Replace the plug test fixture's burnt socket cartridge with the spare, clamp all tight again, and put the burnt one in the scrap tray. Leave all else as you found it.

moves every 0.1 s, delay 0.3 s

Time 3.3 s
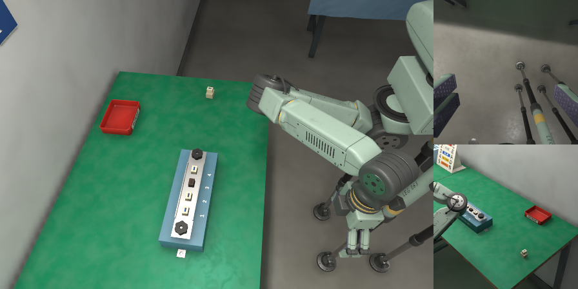C555 R577676315500600500499500600120e537644390

hold
B504499500
B515495500
B530489500
B543484500
B552482500
B557480500
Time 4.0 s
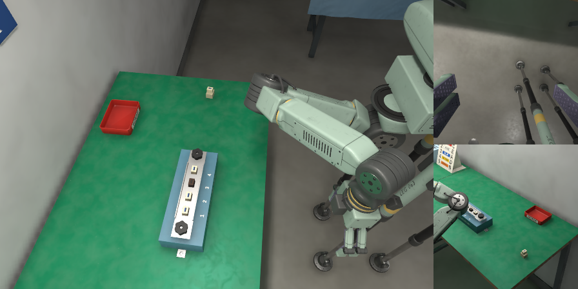C555 R574676316500600500499500600120e535644391

B556480500
B551482500
B543485500
B529490500
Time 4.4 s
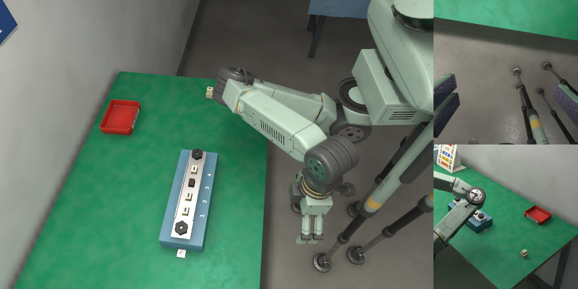C555 R552676323500600500499500600120e514644398

B515495500
hold
hold
hold
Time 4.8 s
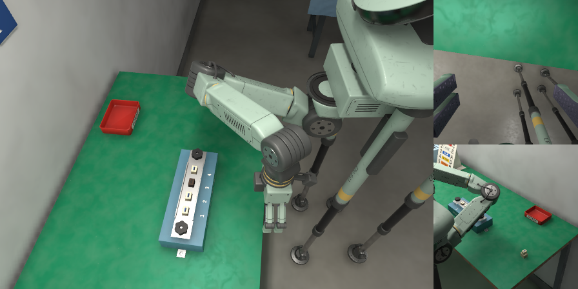C555 R535676329500600500499500600120e496644404

hold
hold
hold
R490500498500524500460
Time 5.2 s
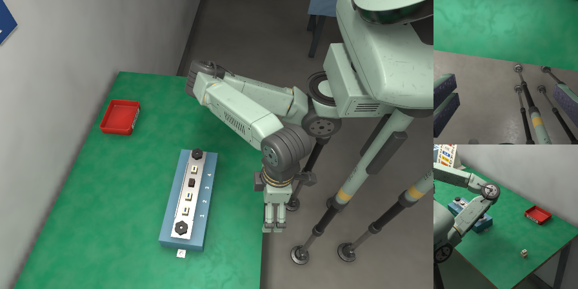C555 R536676329500600500499500600120e495644405

R480501497500547500460
R475501497500557500460
R474500497500559500460
R475500497500558500460e508487512
R475500498499558500460e504494508
